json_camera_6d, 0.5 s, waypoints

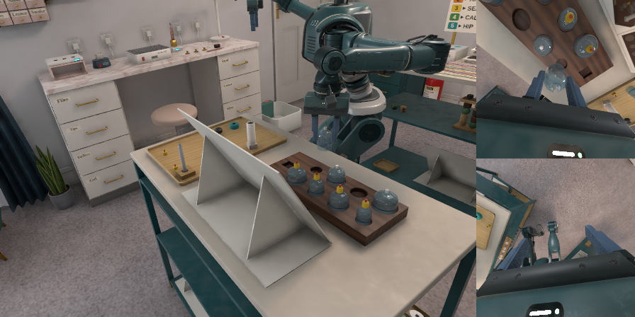R 80 -639 1530, 9 86 50, 16 -51 85, 110. L 241 -62 881, 9 86 50, -93 -11 36, 41. Base. Camera 558, -9 -86 -50
{"right": {"position": [0.080, -0.639, 1.530], "rotation": [-0.983, -0.005, 0.183, 0.160, -0.507, 0.847], "gripper": 0.110}, "left": {"position": [0.241, -0.062, 0.881], "rotation": [-0.362, 0.499, -0.787, -0.928, -0.110, 0.357], "gripper": 0.041}, "base": [0.000, 0.000, 0.000]}

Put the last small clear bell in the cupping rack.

{"right": {"position": [0.080, -0.639, 1.530], "rotation": [-0.983, -0.005, 0.183, 0.160, -0.507, 0.847], "gripper": 0.110}, "left": {"position": [0.299, -0.006, 0.800], "rotation": [-0.154, 0.506, -0.849, -0.984, 0.001, 0.179], "gripper": 0.030}, "base": [0.000, 0.000, 0.000]}
